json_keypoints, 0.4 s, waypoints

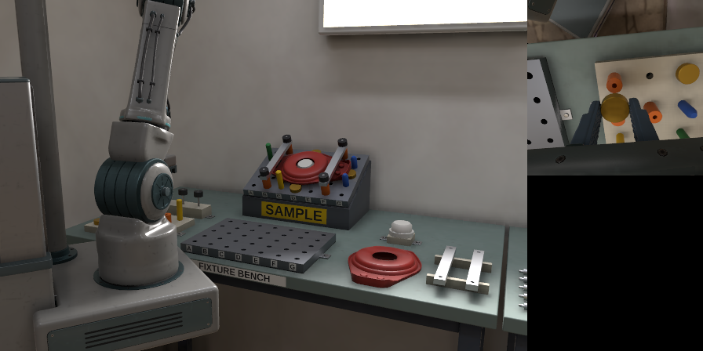R 191 370 104, 0 1 -100, -61 79 1, 33. Base. Camera -141 -925 455, 44 87 -22, 89 -45 0
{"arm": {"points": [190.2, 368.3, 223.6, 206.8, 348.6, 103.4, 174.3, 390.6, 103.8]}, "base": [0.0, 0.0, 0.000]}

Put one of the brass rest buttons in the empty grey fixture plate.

{"arm": {"points": [300.9, 270.8, 231.1, 314.6, 254.6, 111.0, 288.2, 288.8, 111.2]}, "base": [-0.1, 0.0, 0.000]}
